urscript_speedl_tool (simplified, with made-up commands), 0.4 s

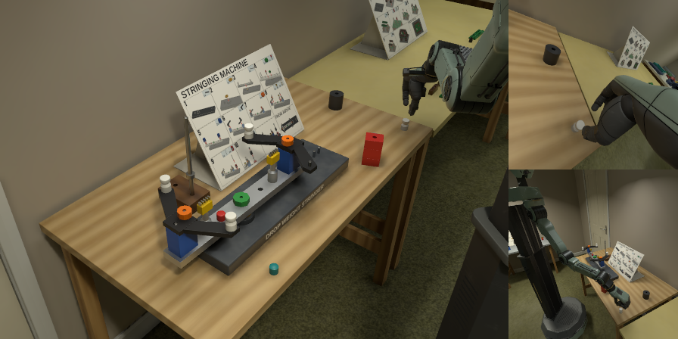R 512 809 1456, 0 100 0, -6 0 100, 23, tips 19 27 148, 19 86 149, 8 52 89, -14 48 80. Base. Camera 895, 0 59 81, 100 -1 0

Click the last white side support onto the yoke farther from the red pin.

speedl(in_tool([0.000, 0.000, 0.033, 0.00, 0.00, 0.00]), a=5)
rq_move(204)
set_thumb([0.000, 0.000, 0.000])
set_index([0.000, 0.000, 0.000])
set_middle([0.000, 0.000, 0.000])
set_ring([0.000, 0.000, 0.000])
set_base([0.000, 0.000, 0.000])
